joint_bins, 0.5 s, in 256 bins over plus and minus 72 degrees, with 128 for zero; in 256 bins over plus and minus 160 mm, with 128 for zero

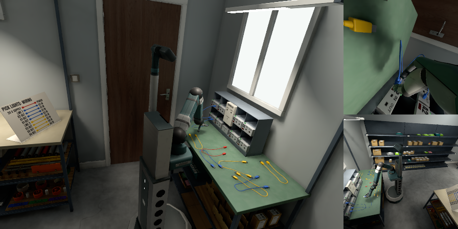R joints -37 42 110 -36 -80, 598 372 85, 89 -7 -45, 0 99 -14, 4, tips 15 33 124, 16 59 126, 6 45 63. Torso joints 637. Base. Camera -515 -910 918, 44 79 -41, 89 -45 10

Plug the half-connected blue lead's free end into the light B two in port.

133 140 105 131 141 0 129 133 126 129 124 126 128 128 128 128 128 128 128
